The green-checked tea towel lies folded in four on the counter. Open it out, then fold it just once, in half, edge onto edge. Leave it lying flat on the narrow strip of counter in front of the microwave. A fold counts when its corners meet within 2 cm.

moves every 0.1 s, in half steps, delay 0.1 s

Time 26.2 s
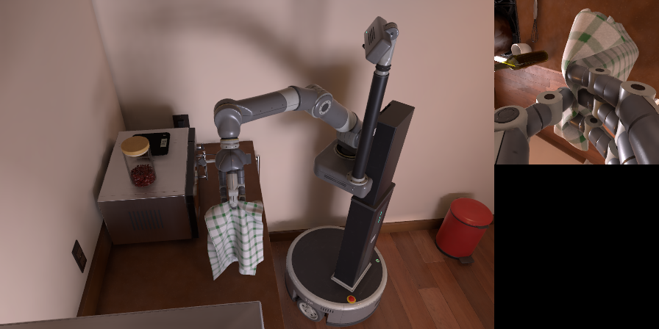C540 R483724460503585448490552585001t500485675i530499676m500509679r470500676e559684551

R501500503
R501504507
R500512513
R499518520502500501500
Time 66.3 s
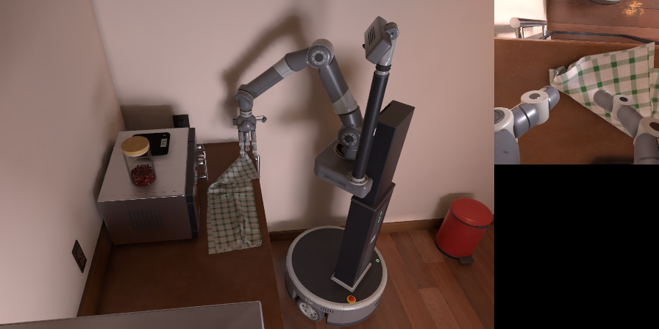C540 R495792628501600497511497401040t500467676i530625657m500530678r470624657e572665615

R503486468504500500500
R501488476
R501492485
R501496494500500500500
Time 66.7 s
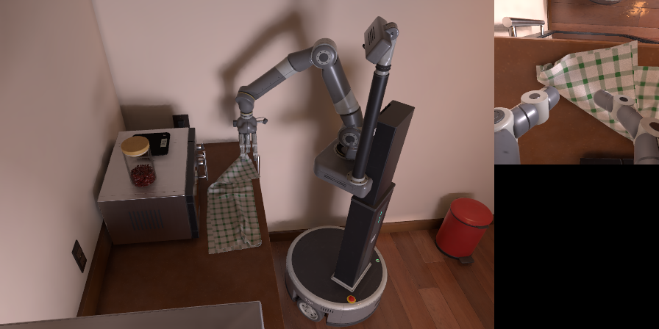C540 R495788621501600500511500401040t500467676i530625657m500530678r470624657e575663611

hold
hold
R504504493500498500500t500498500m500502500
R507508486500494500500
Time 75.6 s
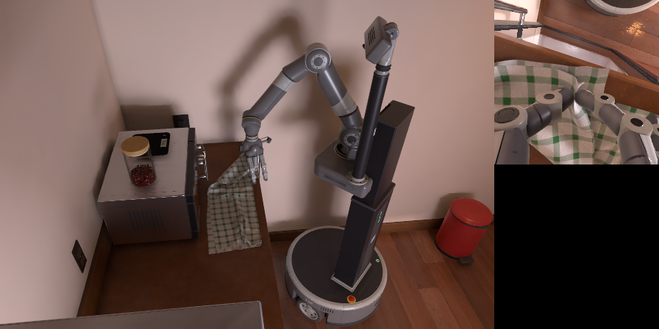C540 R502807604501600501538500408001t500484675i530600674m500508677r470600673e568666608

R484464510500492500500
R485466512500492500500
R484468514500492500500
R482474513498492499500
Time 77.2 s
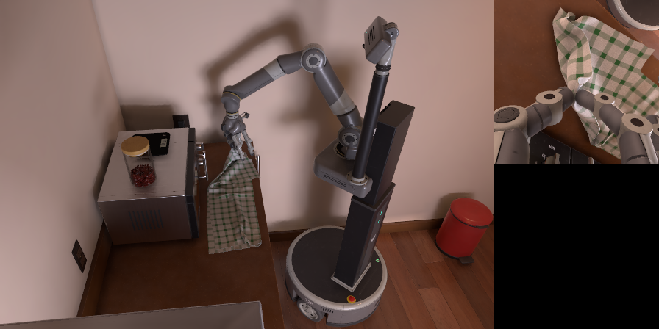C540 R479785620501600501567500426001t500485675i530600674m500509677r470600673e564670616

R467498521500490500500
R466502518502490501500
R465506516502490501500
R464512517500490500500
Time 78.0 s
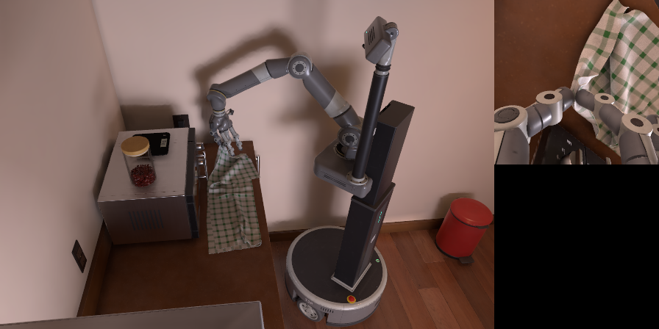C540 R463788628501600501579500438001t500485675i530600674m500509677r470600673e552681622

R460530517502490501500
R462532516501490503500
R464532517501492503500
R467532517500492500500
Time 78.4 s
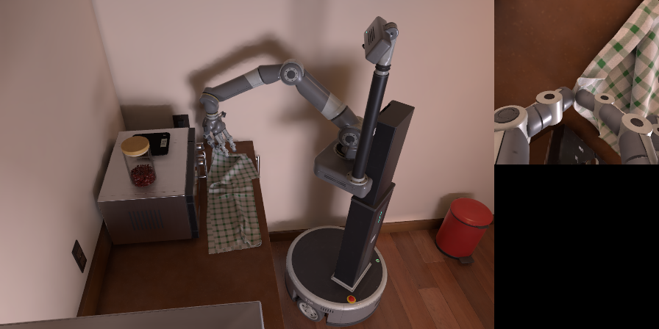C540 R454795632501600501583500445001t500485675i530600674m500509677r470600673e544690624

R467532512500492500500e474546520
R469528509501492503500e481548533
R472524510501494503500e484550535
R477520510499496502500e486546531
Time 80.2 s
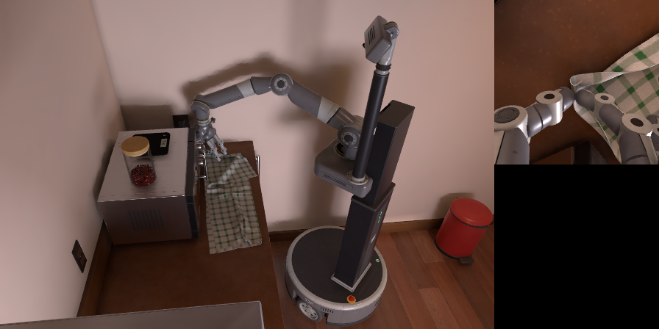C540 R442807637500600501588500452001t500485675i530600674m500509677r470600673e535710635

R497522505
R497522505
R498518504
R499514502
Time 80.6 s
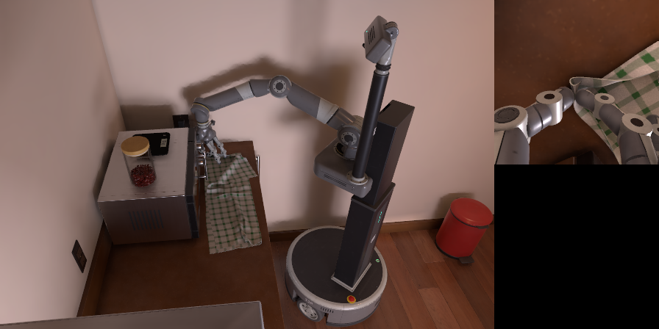C540 R442811638501600501588500452001t500485675i530600674m500509677r470600673e534713636

R499512502
hold
hold
hold
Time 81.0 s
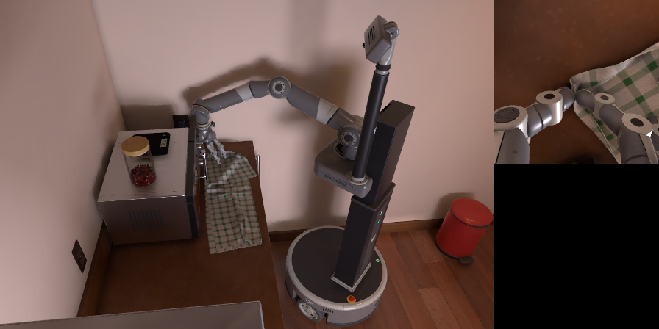C540 R442813638501600501588500452001t500485675i530600674m500509677r470600673e534715636

R496500503i500501499m500496498
R493500505t500501500i500509495m500500499r500508496e498514504
R491500504t500495500i500519488m500508500r500516490e497524510
R490500506t500496501m500508501r500519487e497526514
R490500506t500488501i500515489m500515502r500516489e498528517
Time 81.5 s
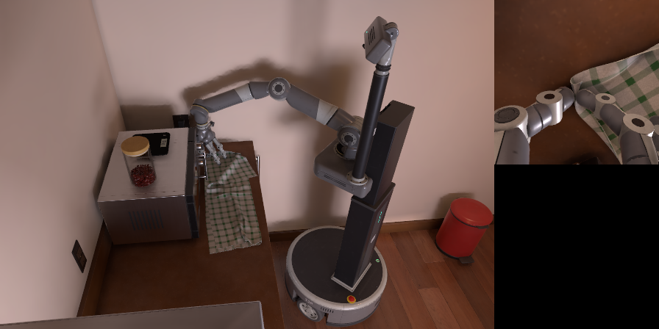C540 R440813639501600501588500452003t500484675i530608669m500510677r470607670e533718637

R491500504t500495501i500510492m500507501r500511491e498530517
R492502503t500489500m500512500e500540522
R491500504e501546525
R495498504m500506500
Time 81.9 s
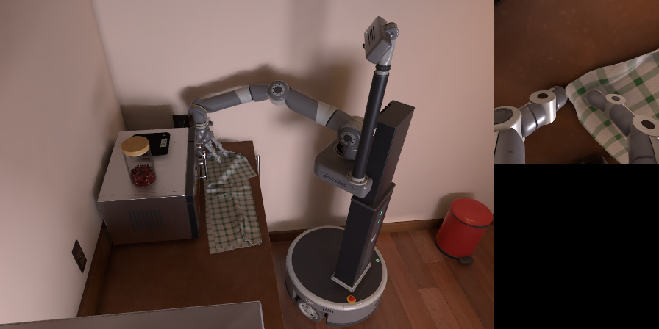C540 R438813640501600501588500453023t500476676i530624658m500522678r470623658e533725641

hold
hold
hold
R496500503e501508503
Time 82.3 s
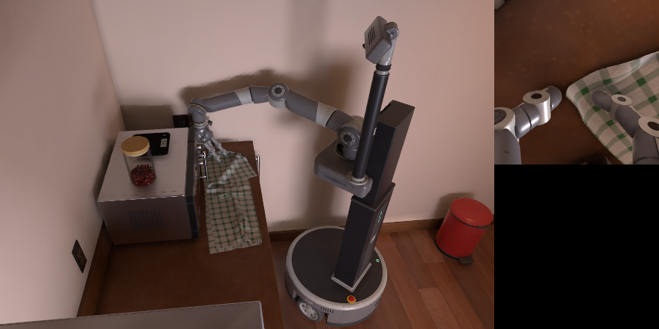C540 R438813641501600501588500452035t500470676i530624657m500528678r470624657e533728643

R495498504
R496498503501502503500
R497498501e502506505
R499496502
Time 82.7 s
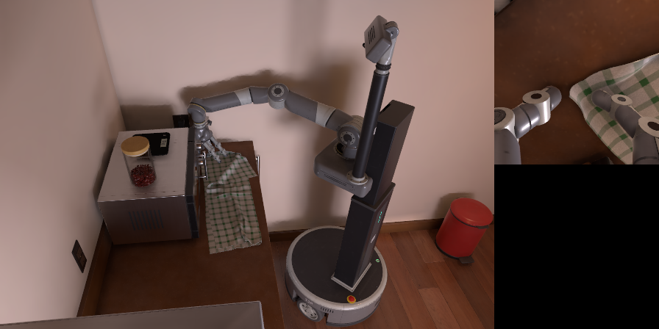C540 R437813641500600501588500452035t500469676i530624657m500528678r470624657e533729643

R499500502
hold
hold
R500492500500502500500
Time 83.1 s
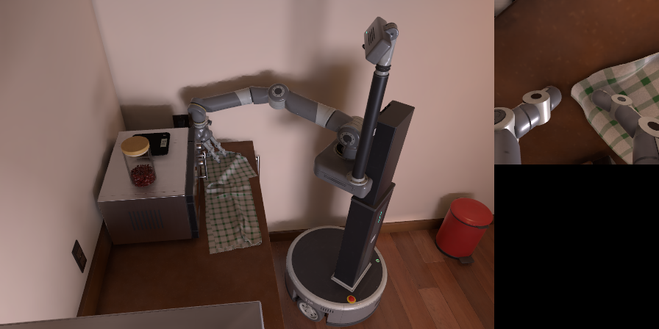C540 R436813641499600501588501452035t500469676i530624657m500528678r470624657e533730643

R500482500500504500500
R503470499501506498500
R507464499499510497500
R508460497500510500500
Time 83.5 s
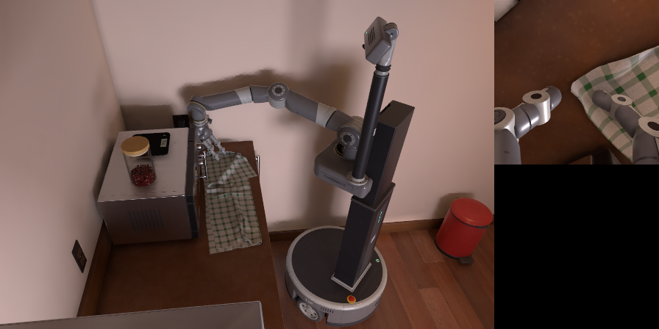C540 R437809641500600501586501449035t500469676i530624657m500528678r470624657e533728643

R512460495500510500500
R514462494501512498500
R516466495500514500500
R519468494498516499500
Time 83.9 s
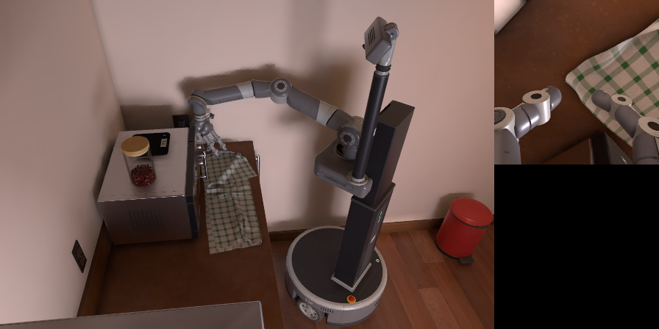C540 R439800640500600501581501442035t500469676i530624657m500528678r470624657e535722643

R524466492498518499500
R523468490500520500500e520474517
R524470488500518500500
R522474491501516498500
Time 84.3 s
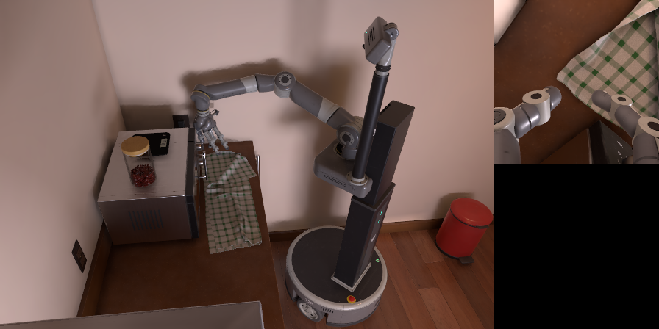C540 R444793638500600501573501431035t500469676i530624657m500528678r470624657e540715646

R521478490499514497500
R515484492498510499500
R510490494500506500500
R505496498500504500500
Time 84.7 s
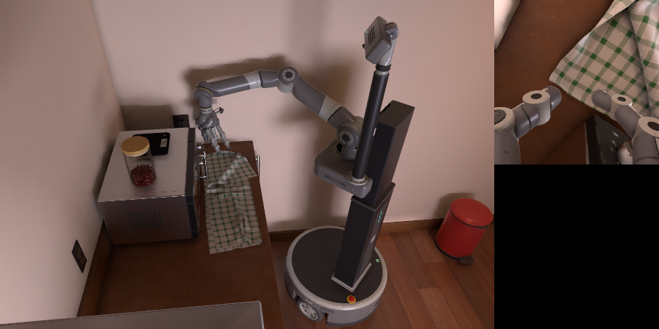C540 R448788636501600501565500424035t500469676i530624657m500528678r470624657e544711648

R501498498
hold
hold
hold
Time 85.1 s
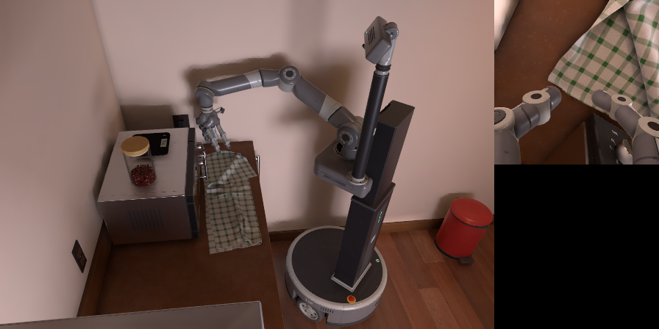C540 R448788635501600501564500423035t500469676i530624657m500528678r470624657e544710648

Re498490490
Re499478479
Re499472475
Re498472474
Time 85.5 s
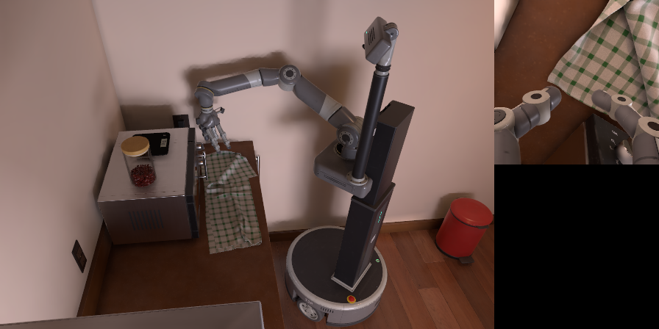C540 R448788635501600501564500423035t500469676i530624657m500528678r470624657e544708646

Re499474472
Re497474471
Re497476471
Re495478470
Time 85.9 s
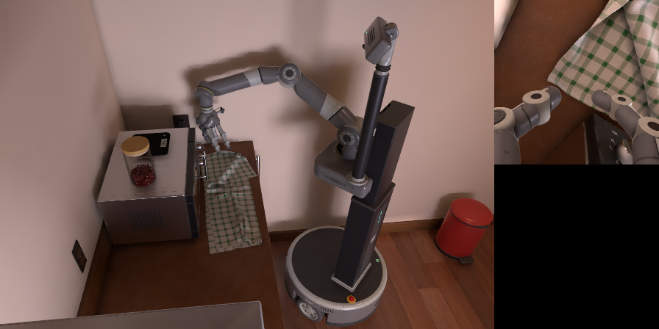C540 R448788635501600501564500423035t500469676i530624657m500528678r470624657e544702640

Re496480469
Re496482469
Re494484468
Re494484468
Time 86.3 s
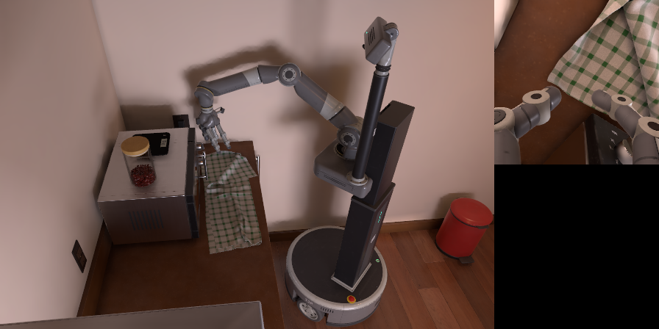C540 R448788635501600501564500423035t500469676i530624657m500528678r470624657e543697633

Re494486468
Re494490472
hold
hold
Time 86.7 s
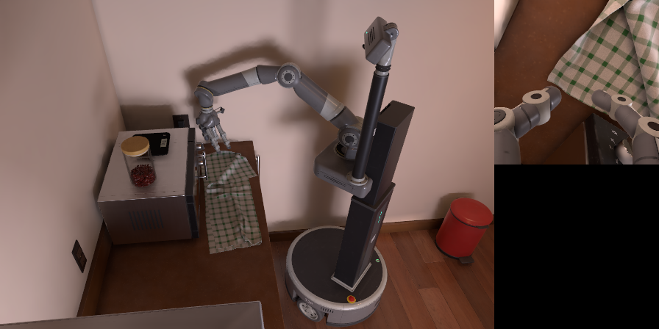C540 R448788635501600501564500423035t500469676i530624657m500528678r470624657e542694627

hold
R505500498t500498500m500502500
R511496497500502500500
R518492496500506500500m500502500
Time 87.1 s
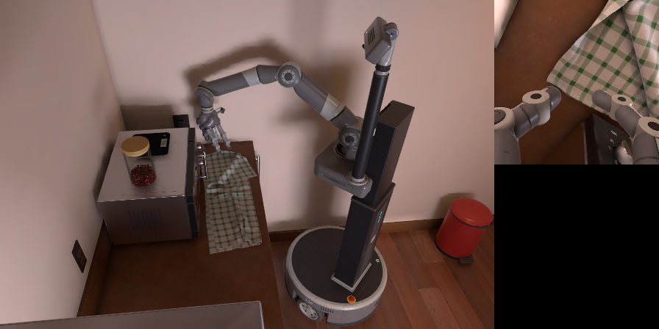C540 R449788635501600501564500423036t500469676i530624657m500528678r470624657e542694626

R524490492500508500500
R531488489500508500500
R536484487500508500500
R540484487498510499500
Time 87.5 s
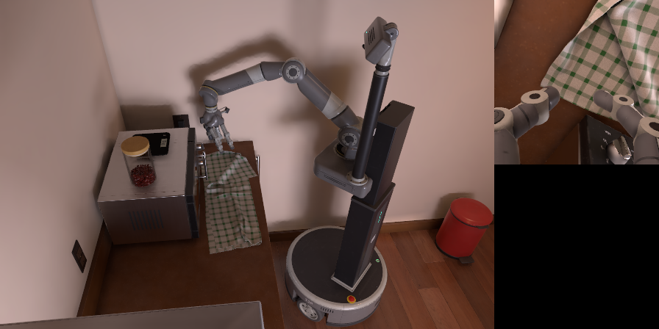C540 R455785633500600501559501419039t500468676i530624657m500530678r470624657e547688626

R541484485498512499500
R543486482501512498500
R546486481501512498500
R546488476498514499500
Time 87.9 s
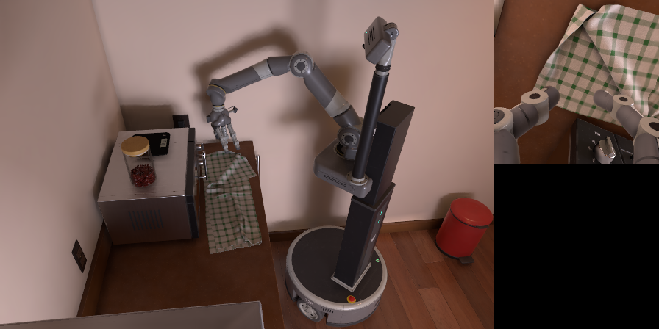C540 R464782629501600501551501414039t500468676i530624657m500530678r470624657e554680624

R541490476498512499500
R539494477500510500500
R535498475500510500500
R532500469500510500500
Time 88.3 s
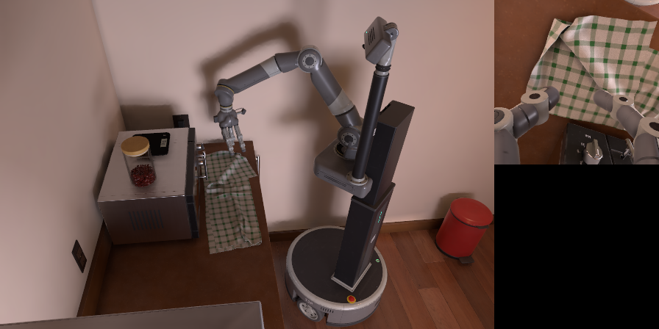C540 R473780623500600501543501410039t500468676i530624657m500530678r470624657e562673621

R527500460498510499500
R523500451500510500500
R520502443500510500500
R518504435499510502500
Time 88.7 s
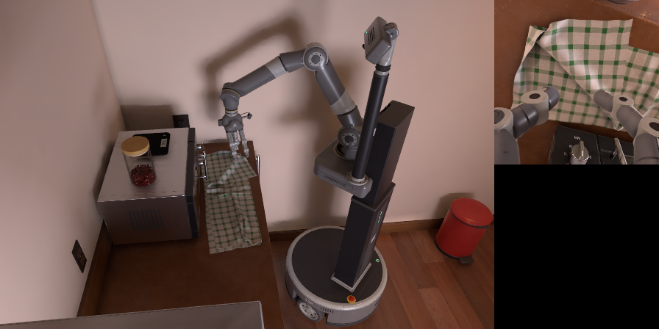C540 R479781614500600501536501407039t500468676i530624657m500530678r470624657e567669617

R517506428498510504500
R513506423500512504500
R506504418500512504500
R502502418500510504500
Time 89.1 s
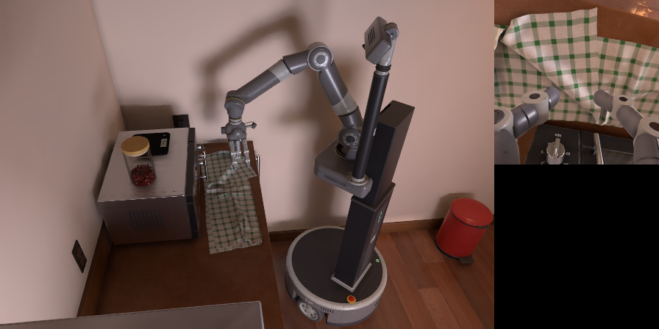C540 R482782597497600501527502404039t500468676i530624657m500530678r470624657e569666611

R500504421498508504500
R499506423498508504500
R496508426500508504500
R492508428500506504500
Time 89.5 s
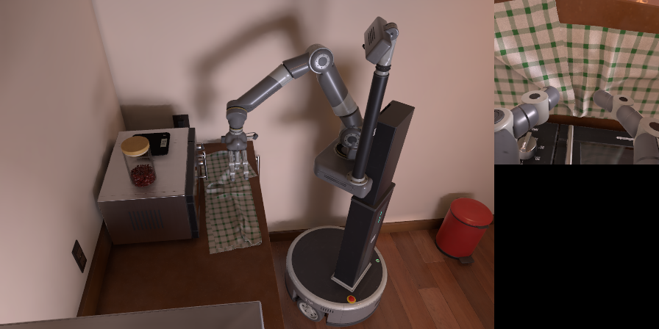C540 R481783580494600501520502402039t500468676i530624657m500530678r470624657e568665604

R490506436500504504500
R486506445500502504500
R482508452498502504500
R477512461498502504500
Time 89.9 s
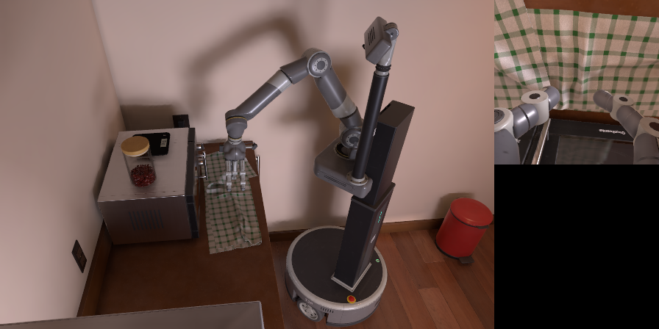C540 R478785566491600501517503401039t500468676i530624657m500530678r470624657e565667599

R473514470500500504500
R472514472500500504500
R471518474500500504500
R468522475500498504500
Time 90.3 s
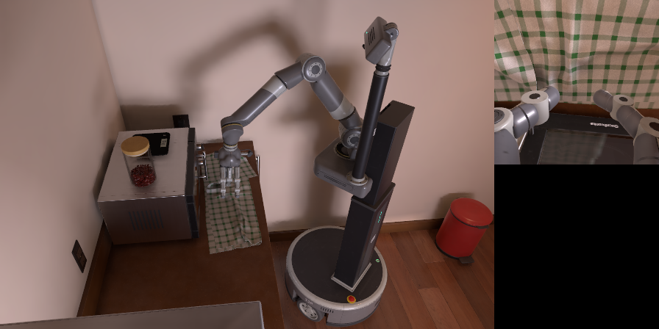C540 R472788559489599501516503401039t500468676i530624657m500530678r470624657e559671596

R466522474499498506500
R469524477
R474524480500500504500
R476524481500500504500
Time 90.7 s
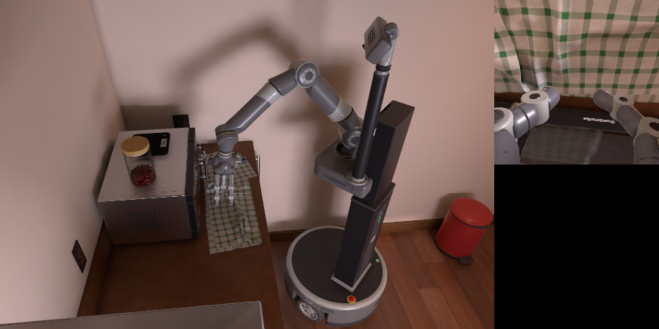C540 R465793554486599501517504401039t500468676i530624657m500530678r470624657e552676593

R477524484500500504500
R480522487
R483520494
R486520497
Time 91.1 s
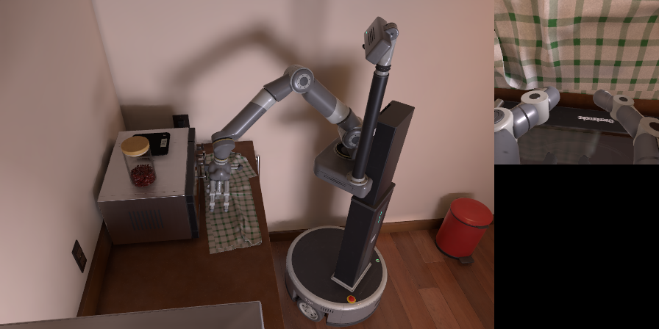C540 R460799550484599502516504401039t500468676i530624657m500530678r470624657e547681591

R488520498
R490522497
R491520500
R490518502
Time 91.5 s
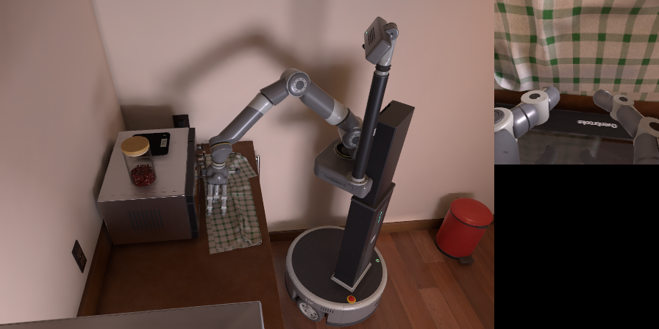C540 R457803550484599502516504401039t500468676i530624657m500530678r470624657e544684590

R490518502
R491518500
R493516501
R496512500
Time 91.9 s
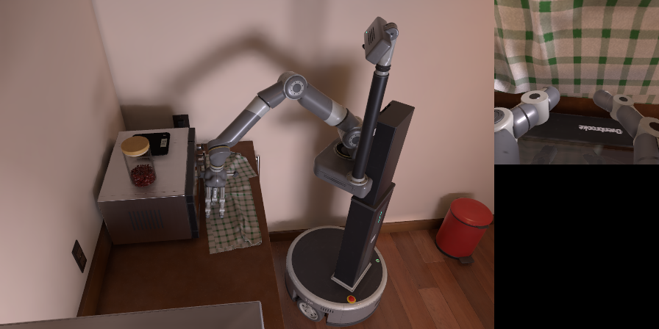C540 R455808550484599502516504401039t500468676i530624657m500530678r470624657e541687589

R497506501
hold
hold
R501502503497500501500
R499504502
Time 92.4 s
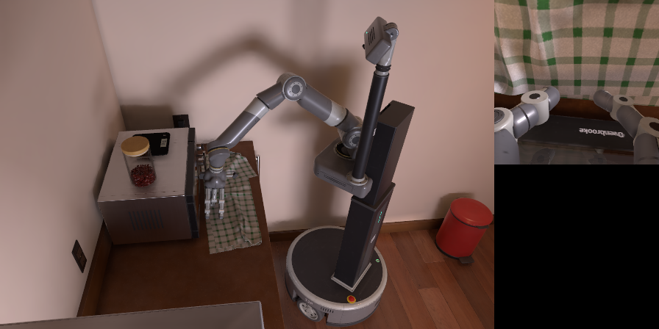C540 R454809550484599501516504401039t500468676i530624657m500530678r470624657e540688589

R500506500496500500500
R502508496493500501500
R501510498493500501500
R501508503496500500500
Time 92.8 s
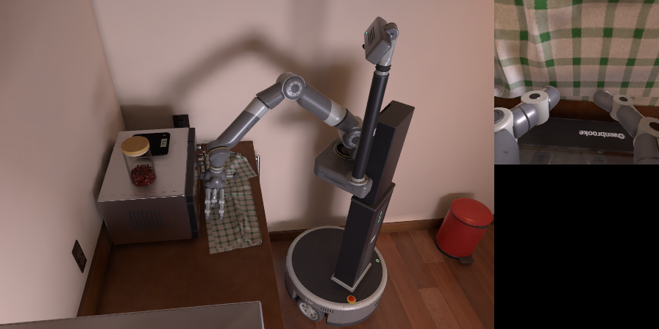C540 R454810550484599499516501401039t500468676i530624657m500530678r470624657e540689591

hold
hold
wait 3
R500502500
R500504500
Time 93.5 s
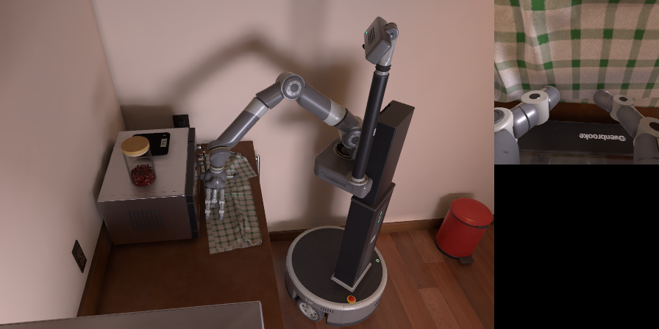C540 R454811550483599496516499401039t500468676i530624657m500530678r470624657e540689593

R500506500
hold
R502504501
R500504500
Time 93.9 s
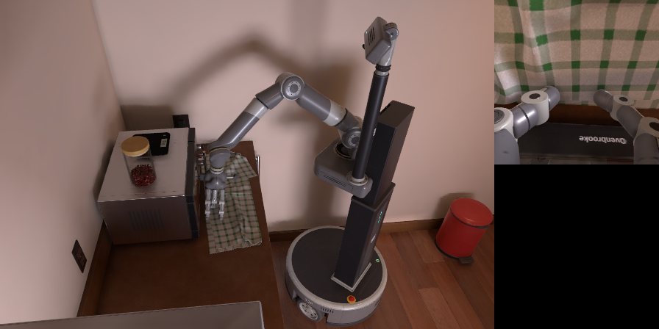C540 R454812550483599496516499401039t500468676i530624657m500530678r470624657e539690592

R500504500
R500504500
R501504503
R501504503
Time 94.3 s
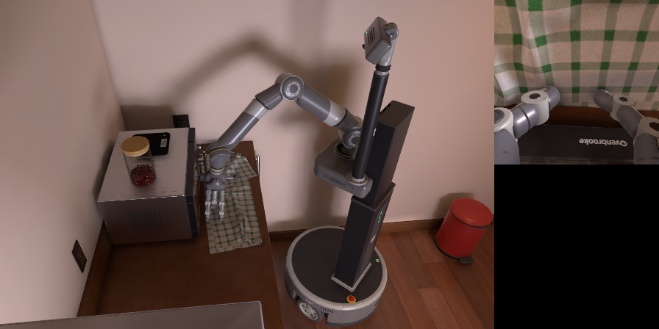C540 R454813550483599496516499401039t500468676i530624657m500530678r470624657e539690592

R502506501
R500500500
Rt500499501
R500500500t500498501
hold
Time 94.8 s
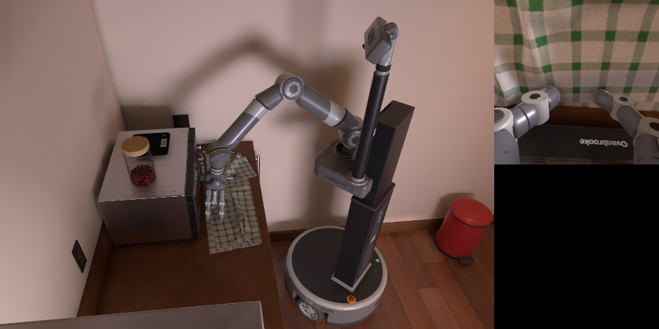C540 R454813550483599496516499401039t500468676i530624657m500530678r470624657e539690592

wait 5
R501502503
Rt500501500m500498500
Rt500505499i500495504m500493498r500496504
R498502504t500501500i500501500m500499500r500501500
R500502504t500504499i500499501m500496499r500498502
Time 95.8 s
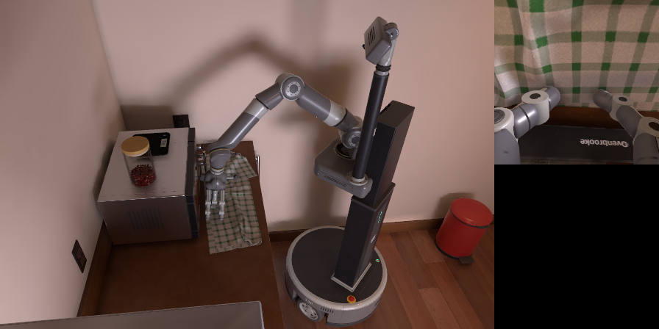C540 R454813550483599496516499401037t500468676i530624658m500528678r470624657e539690592

R500502504t500501500i500503498m500501501r500501499
Ri500501499m500499500
R498500504t500503500i500496504m500495499r500500499
R500502504t500504499i500493506m500493498r500496503
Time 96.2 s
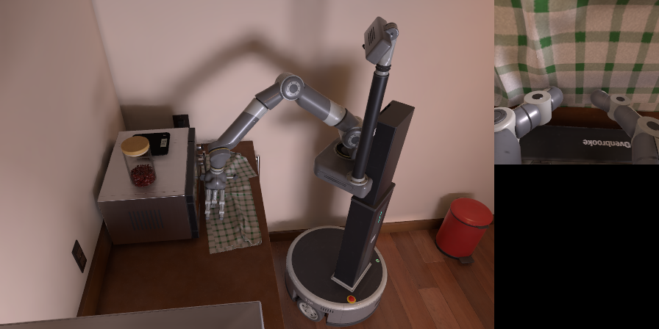C540 R454813551483599496516499401032t500471675i530624657m500527678r470622660e539690593

R500502504i500493506r500494505
R500500504t500503499i500492506m500496499r500495504
Rt500502501i500506495m500499502r500510492
R498500504
